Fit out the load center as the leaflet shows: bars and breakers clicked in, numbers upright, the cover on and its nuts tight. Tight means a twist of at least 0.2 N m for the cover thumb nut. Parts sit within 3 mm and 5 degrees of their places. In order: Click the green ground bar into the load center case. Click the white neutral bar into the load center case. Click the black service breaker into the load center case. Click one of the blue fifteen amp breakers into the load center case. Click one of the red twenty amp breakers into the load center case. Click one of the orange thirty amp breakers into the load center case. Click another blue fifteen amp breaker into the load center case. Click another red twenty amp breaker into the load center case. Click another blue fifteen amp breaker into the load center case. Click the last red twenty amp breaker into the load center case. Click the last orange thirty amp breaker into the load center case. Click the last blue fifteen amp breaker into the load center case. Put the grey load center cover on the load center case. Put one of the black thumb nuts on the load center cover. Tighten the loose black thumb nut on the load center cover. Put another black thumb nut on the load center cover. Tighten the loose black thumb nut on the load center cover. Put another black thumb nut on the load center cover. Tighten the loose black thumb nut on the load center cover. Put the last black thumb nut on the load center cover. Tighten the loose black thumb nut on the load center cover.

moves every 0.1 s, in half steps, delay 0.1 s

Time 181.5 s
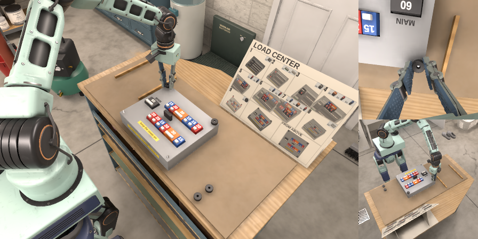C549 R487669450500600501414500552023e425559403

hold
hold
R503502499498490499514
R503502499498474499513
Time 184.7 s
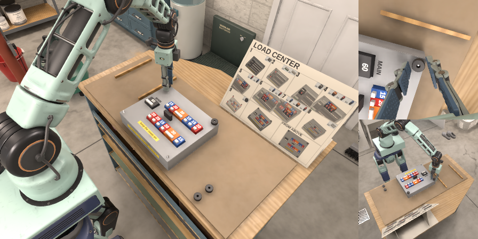C549 R488670450500600500522500598036e465549383

R500500500502396501500
R500500500500398500500
R500500500500398500500
R500500500500404500500
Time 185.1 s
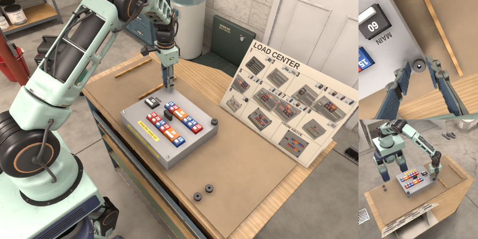C549 R488670450500600500447500585036e471551379

R500500500499440502500
R500500500
hold
hold
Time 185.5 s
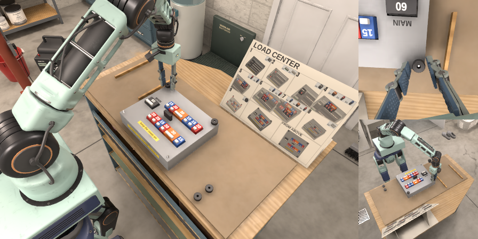C549 R488670450500600500414500551036e475553377

R500500500500512500477
R500500500500528500500
R500500500501558498500e477488511
R500500500501588498500
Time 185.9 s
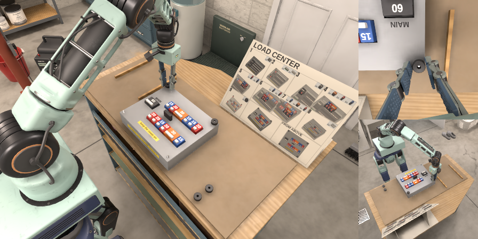C549 R488670450500600500423500564023e473552378

R503500499500602500500
R503500499498604499500
R503500499498602499500
R504500497498604499500
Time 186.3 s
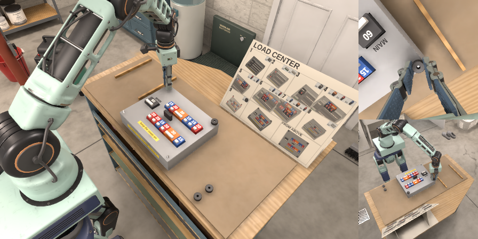C549 R487670451500600500478499598023e468550381

R504500497498604499500
R504500497498604499500
R502500496496604498500
R502500496496602498500
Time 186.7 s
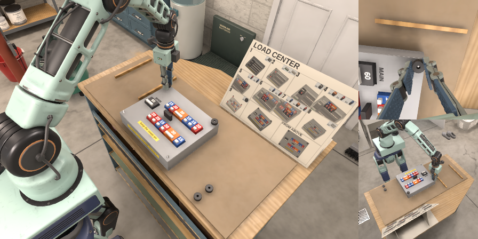C549 R488670451500600501562499578023e461548385

R503500495496602500500
R503500495497604501500
R503500495497604501500
R501500494497604501500e463502520
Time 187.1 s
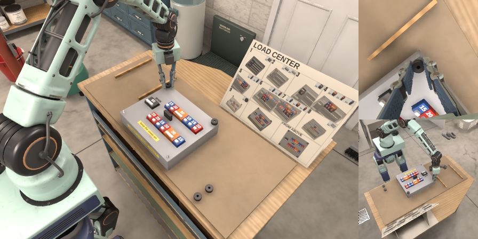C549 R488670451500600501599500512023e454548388

R501500494497604501500
R500500496497604501500
R500500496497604501500
R498500495497602501500
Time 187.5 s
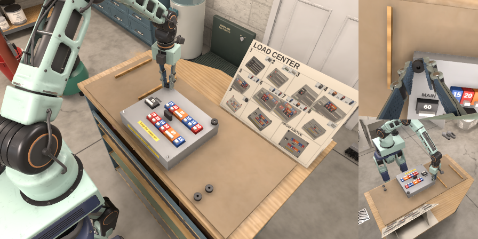C549 R488670451500600501584501445023e449548391

R498500495497604501500
R498500495497604501500
R497500496497602501500
R497500496497604501500
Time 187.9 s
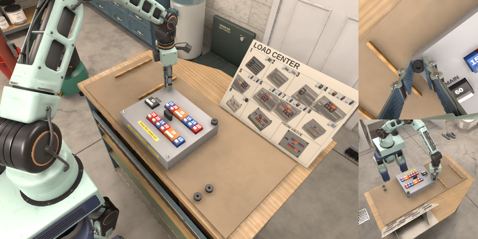C549 R488670451500600501521501402023e443550394

R497500496497604501500
R499500497497602501500
R498500499497602501500
R498498499497602501500
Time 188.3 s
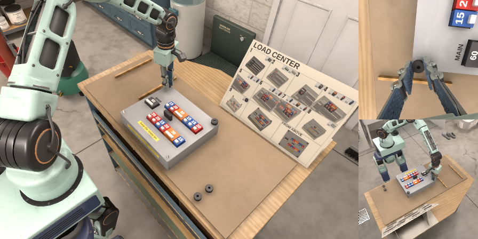C549 R488670450500600501445501416023e437552397

R498498499497602501500
R498498499497604501500e469522518
R500498500498604499500
R500498500498602499500
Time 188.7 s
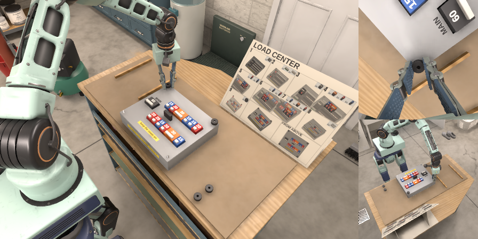C549 R488670450500600501402500480023e430556400

R500498500498602499500
R500498500498596499500
R502498501498560499500
hold
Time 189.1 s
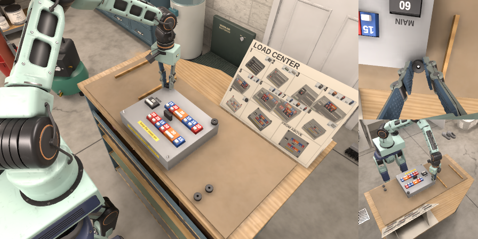C549 R487670450500600500418500557023e425560403

hold
R503498499500500500500
hold
hold
R502498501500488500515
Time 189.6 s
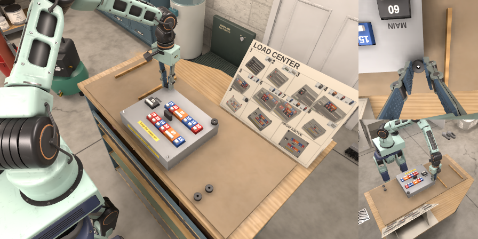C549 R487670450500600500420500561023e425560404

R502498501500472500513
R503498499500440500500
R499500497500410500500
R498502499500398500500e518486491
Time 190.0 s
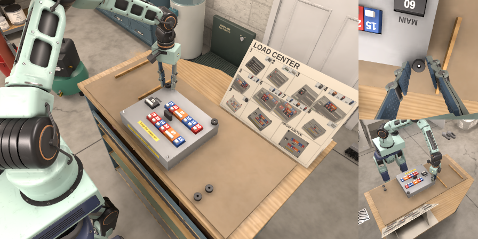C549 R488670450500600500403500522036e428558402

R500500500500396500500
R500500500500396500500
R500500500499396502500
R500500500499396502500
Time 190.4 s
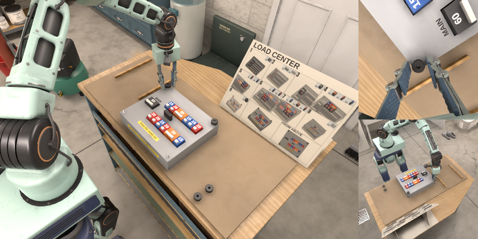C549 R488670450500600500411500455036e431555400

R500500500502398501500
R500500500502398501500
R500500500500398500500
R500500500499398502500
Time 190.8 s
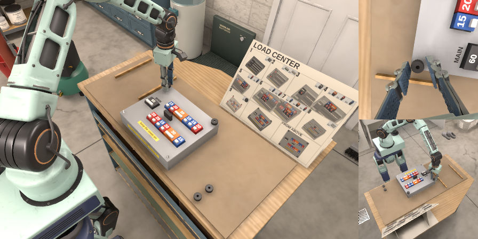C549 R488670450500600500468500405036e438552397

R500500500499396502500
R500498500502398501500
R500498500502398501500e522492487
R501500498499398502500
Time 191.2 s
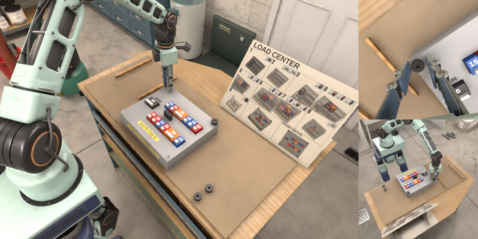C549 R488670450500600500545500411036e444549393

R500502500499396502500
R500500500502398501500
R500500500502396501500
R500500500500396500500
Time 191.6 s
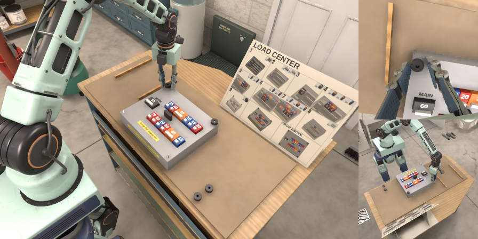C549 R488670450500600500595500469036e450548390

R500500500500398500500
R500498500500398500500
R500500500499398502500
R500500500499396502500
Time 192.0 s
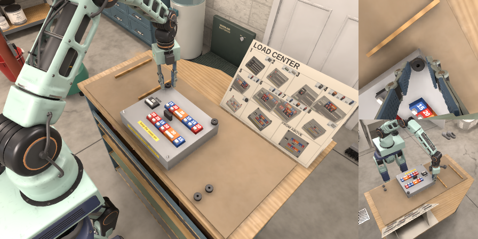C549 R488670450501600500589500545036e456548387

R500500500502398501500
R500500500502398501500
R500500500502398501500
R500500500500398500500
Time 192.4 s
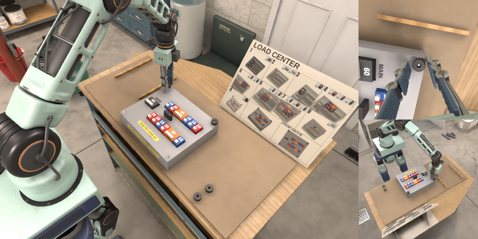C549 R488670450500600500521500598036e465549382

R500500500500398500500e523508489
R500500500499398502500
R500500500499398502500
R500500500502398501500
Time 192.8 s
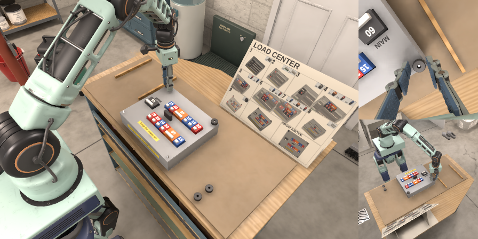C549 R488670450500600500446500584036e471551380

R500502500502404501500
R500502500500440500500
R500500500500478500500
hold
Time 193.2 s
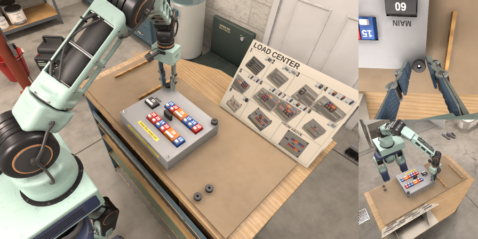C549 R488670450500600500414500552036e474553378

hold
R502500501500514500477
R502500501500530500500
R500500500500560500500
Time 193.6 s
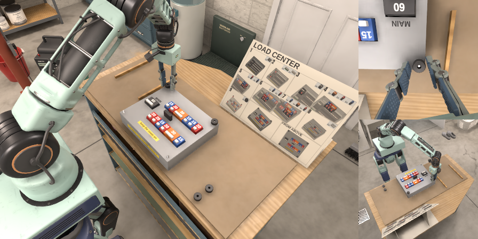C549 R488670450500600500418500557032e474553378

R498500499500590500500
R501500498498604499500
R501500498498606499500
R501500498498606499500
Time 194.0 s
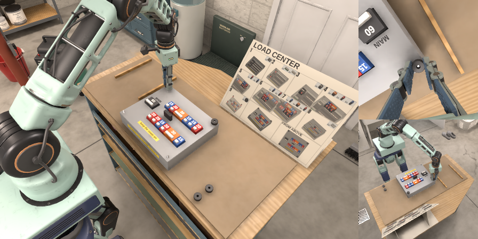C549 R488670451500600500471500596023e470551380

R501500498498608499500
R502500496498606499500e463490520
R502500496498606499500
R502500496496606498500
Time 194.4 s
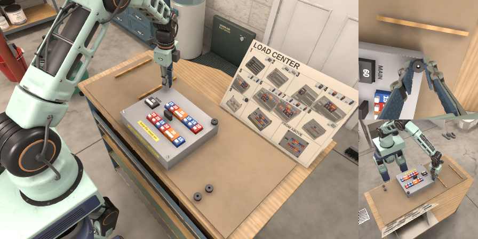C549 R488670451500600501558499582023e461548384

R502500496496606500500
R500500496497606501500
R500498496498606499500
R500498496497608501500
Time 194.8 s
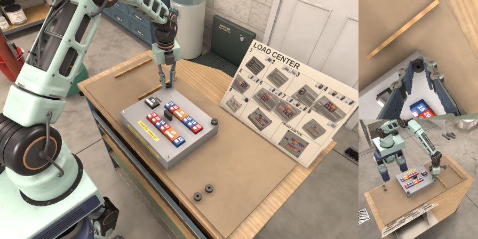C549 R488670451500600501599500514023e455548388

R500498496497606501500
R500498496497604501500
R500498496498606499500
R498498495498608499500
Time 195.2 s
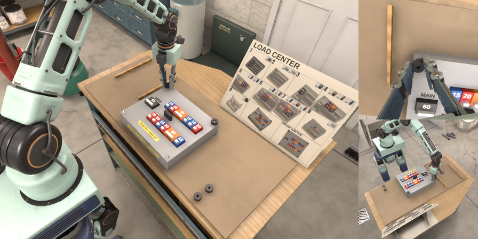C549 R488670451500600501579501438023e449548391

R497498496497606501500
R497498496497606501500
R497498496498606499500e461512521
R497498496496606498500
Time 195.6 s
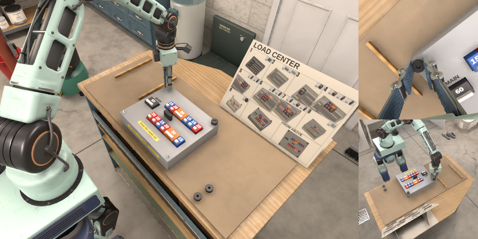C549 R488670451500600501519501402023e444549393

R497498496496606500500
R497498496497606501500
R496498498497606501500
R496498498497606501500
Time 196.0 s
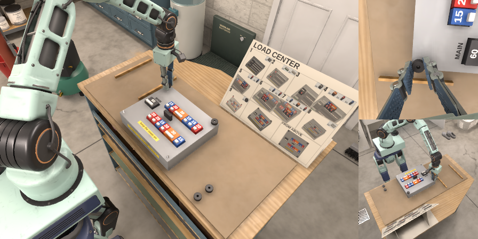C549 R488670451500600501434501425023e435553398

R498498499497604501500
R498498499498606499500
R498498499498606499500
R498498499498608499500
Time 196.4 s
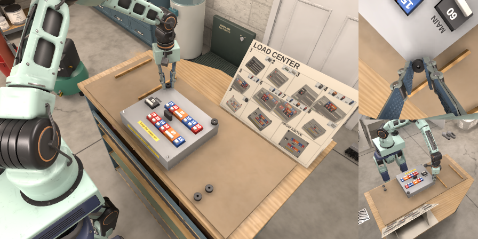C549 R488670451500600501401500485023e431555400

R498498499498598499500
R498498499500562500500e479514510
hold
hold
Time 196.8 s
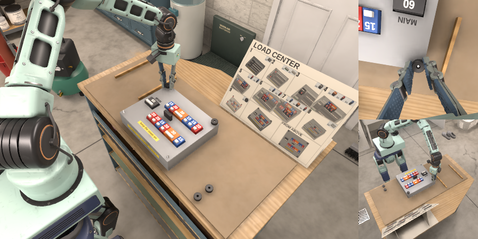C549 R488670451500600501409500541023e426559403

hold
R498498499498540499500
R498498499498570499500
R498498499500552500500
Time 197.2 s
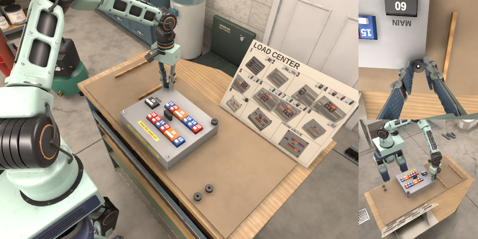C549 R487670451500600500423500563023e424561404

R498498499500520500500
hold
hold
R499498497498522499500
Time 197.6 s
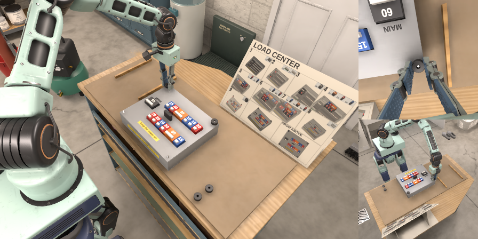C549 R487670451500600501428500569023e424561404

R499498497498538499500e473528513
R499498497500528500500e470534516
R500498500500512500500
hold
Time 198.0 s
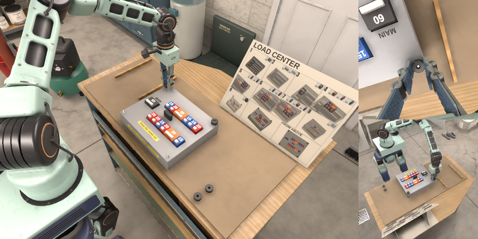C549 R487670451500600501441499581023e420566406

hold
R501498498498502499515
R501498498500502500514
R501498498500502500500
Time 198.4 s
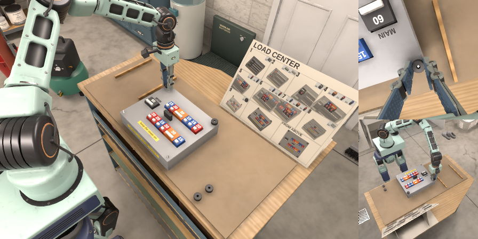C549 R487670450500600500441500581031e420566406

hold
R500500500
hold
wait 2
R500478500500500500505
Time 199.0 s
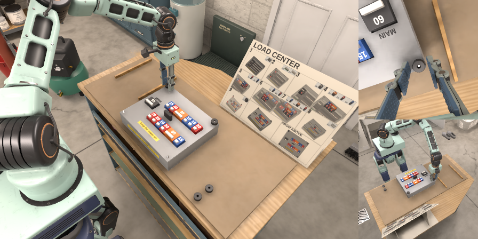C549 R487670450500600500442500581037e420566406

R500456496500496500500e490484493
R507450472500482500500
R518458446500464500500
R528476422499438502500
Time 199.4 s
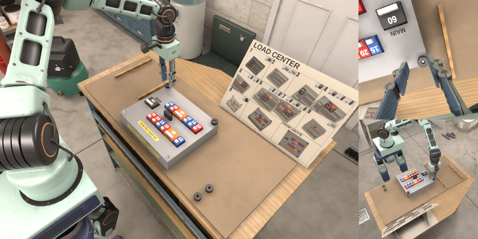C549 R489660444500600501431500572042e418559403

R535492403499418502500
R535500394500406500500
R536498393500402500500
R535498394498402499500e545450455
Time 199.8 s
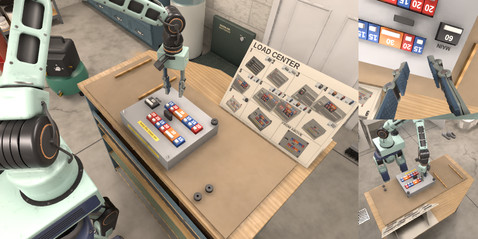C549 R497659422500600501401500513042e427545393

R537500395498402499500e547454454
R535500394499402502500e553456448
R536498393499402502500
R536500393500402500500
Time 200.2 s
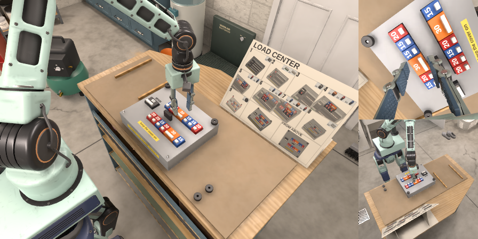C549 R504659402500600501413500451042e435537385

R534500396500402500500
R534498396498402499500
R537498395498402499500
R535500394499402502500
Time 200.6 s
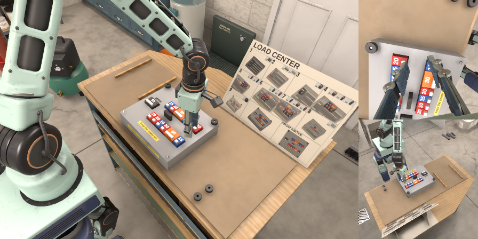C549 R513659376500600501478501402042e450528367

R536500393499402502500
R537500395500402500500
R533502398500406500500
R531506406500418500500e538500452
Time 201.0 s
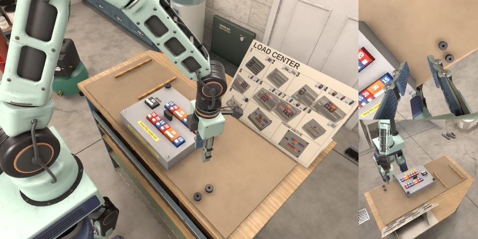C549 R519659355500600501542500409042e458526355

R528514418500436500500
R517530448498460499500
R507538477498482499500
R503526495498494499500
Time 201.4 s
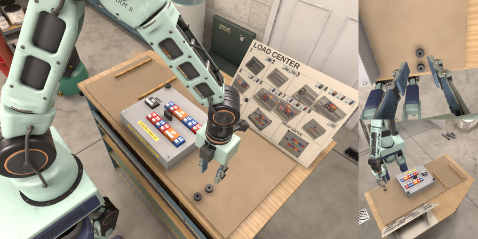C549 R524664340500600500575500433042e467527346

R501508498
R500500500500500500500
hold
R500504500
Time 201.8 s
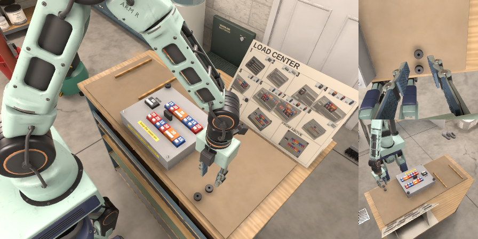C549 R525666340500600500576500435042e469529346

R501518498
R501536498
R502552501
R500562500
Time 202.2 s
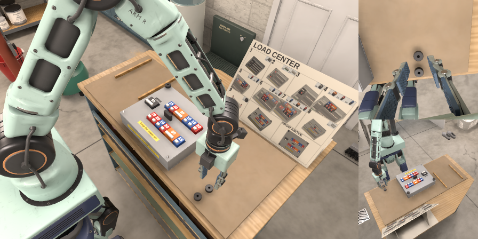C549 R525672340500600500576500434042e472531346

R500562500
R500554500501500498492
R500532500
R500514500500500500472
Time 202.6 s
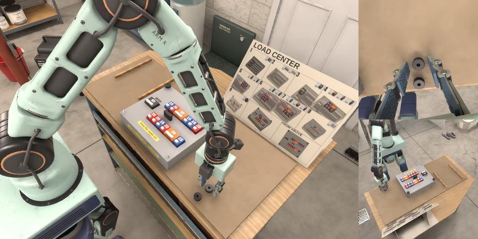C549 R525685340500600500575500434034e482539347

R500504500500500500500
hold
hold
R500480500
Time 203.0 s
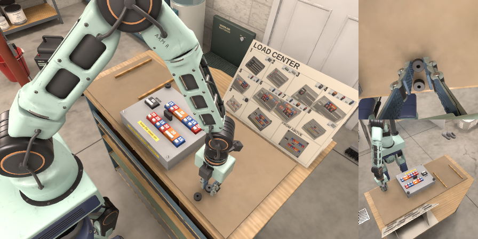C549 R525685340500600500575500434023e482539347

R500456500
R500428500
R500410500500496500500
R500408500500468500500
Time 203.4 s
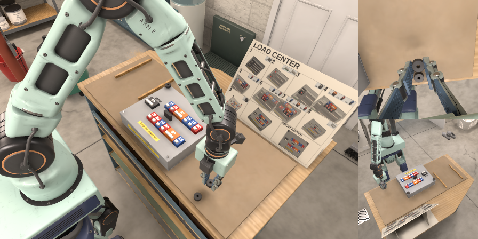C549 R525671340501600500576500435023e473531345

R498418499499438502500e448460478
R496432503499418502500e456468476
R489442508499408502500
R477456515499404502500
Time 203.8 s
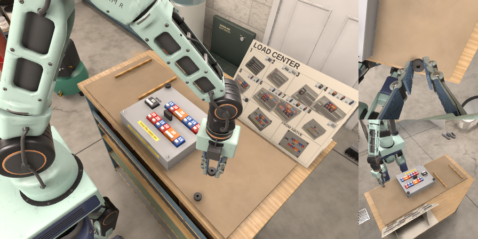C549 R524655341500600500599500488023e462523340

R465468521502404501500
R458482526502404501500
R453492530502404501500
R453498532500404500500
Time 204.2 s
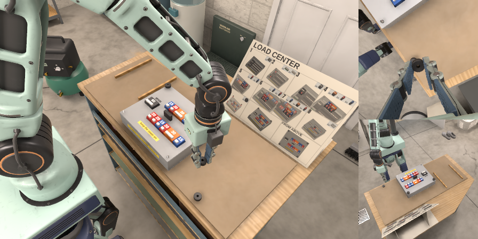C549 R515650346500600500582500558023e454518335

R453498530500404500500
R452498529501404503500
R452500529501404503500
R451500531502404501500
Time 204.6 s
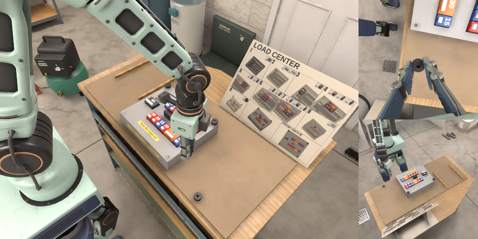C549 R504650353500600500523500597023e448516333

R452500529502408501500
R464500522502430501500
R477502515500454500500
R483502512499466502500e502500487
